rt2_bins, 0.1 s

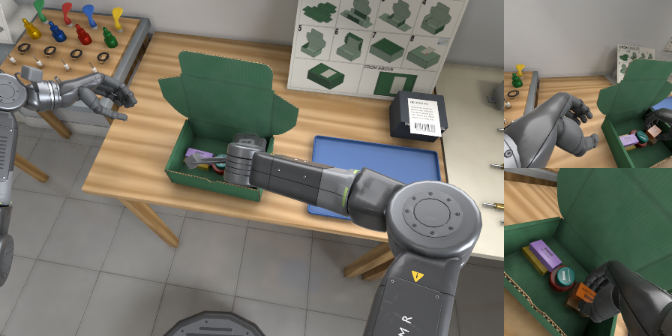R 577 -104 847, 0 0 -100, 100 1 0, 23, tips 15 28 124, 21 65 126, 4 66 125, -12 65 122, -27 62 109. L 650 168 968, -14 -71 -69, -98 20 0, 30, tips 15 -24 124, 21 -69 125, 4 -69 125, -12 -70 122, -27 -71 109. Base. Camera 213 -151 1528, 46 3 -89, 4 -100 -1

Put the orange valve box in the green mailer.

0 128 128 127 128 128 128 234 128 128 128 128 128 128 128 128 128 128 128 128 128 128 128 128 128 128 128 128 128 176 128 128 128 128 128 128 128 128 128 128 128 128 128 128 128 128 128 128
